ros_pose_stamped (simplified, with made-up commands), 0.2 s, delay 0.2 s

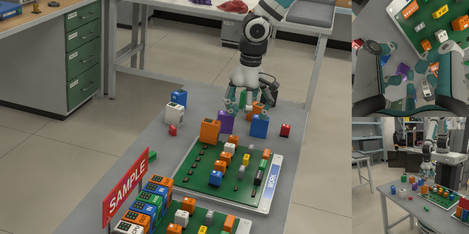R 459 125 107, -1 1 -100, 100 2 -1, 57, tips 0 -57 147, 26 -9 109, 15 21 147, -15 21 147, -25 -8 108. Base. Camera 300 1332 685, 25 -85 -46, -94 -32 8
pose: {position: {x: 0.4593, y: 0.1251, z: 0.1067}, orientation: {x: -0.701, y: -0.713, z: 0.000, w: 0.005}}
gripper: {position: 0.0569}
thumb: {thumb_x: 0.0000, thumb_y: -0.0571, thumb_z: 0.1466}
index: {index_x: 0.0256, index_y: -0.0085, index_z: 0.1087}
middle: {middle_x: 0.0155, middle_y: 0.0211, middle_z: 0.1466}
ring: {ring_x: -0.0153, ring_y: 0.0211, ring_z: 0.1472}
little: {little_x: -0.0254, little_y: -0.0084, little_z: 0.1081}
base: {forward: 0.0000, left: 0.0000, turn_left: 0.000}

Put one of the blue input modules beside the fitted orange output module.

pose: {position: {x: 0.4315, y: 0.0334, z: 0.0875}, orientation: {x: -0.692, y: -0.722, z: -0.001, w: 0.000}}
gripper: {position: 0.0570}
thumb: {thumb_x: 0.0000, thumb_y: -0.0572, thumb_z: 0.1463}
index: {index_x: 0.0257, index_y: -0.0087, index_z: 0.1089}
middle: {middle_x: 0.0147, middle_y: 0.0206, middle_z: 0.1467}
ring: {ring_x: -0.0153, ring_y: 0.0212, ring_z: 0.1471}
little: {little_x: -0.0255, little_y: -0.0079, little_z: 0.1087}
